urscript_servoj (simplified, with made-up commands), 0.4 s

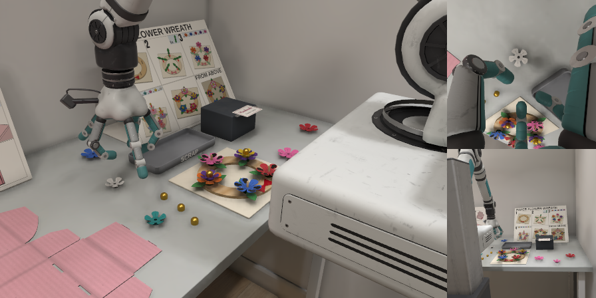R joints -5 39 103 0 38 102, 594 49 75, 0 0 -100, -12 -99 0, 46, tips 0 -31 133, 111 -36 131, 18 25 133, -18 25 133, -112 -37 130. Torso joints 705. Base. Camera 16 496 442, 53 -72 -45, -80 -60 3
servoj([-0.0906, 0.6842, 1.7919, -0.0030, 0.6604, 1.7835])
rq_move(181)
set_thumb([0.000, -0.031, 0.133])
set_index([0.111, -0.036, 0.131])
set_middle([0.018, 0.025, 0.133])
set_ring([-0.018, 0.025, 0.133])
set_little([-0.112, -0.037, 0.130])
set_torso([0.705])
set_base([0.000, 0.000, 0.0000])

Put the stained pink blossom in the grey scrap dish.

servoj([-0.0596, 0.6461, 1.8320, -0.0049, 0.6626, 1.7546])
set_index([0.113, -0.036, 0.129])
set_little([-0.112, -0.036, 0.129])
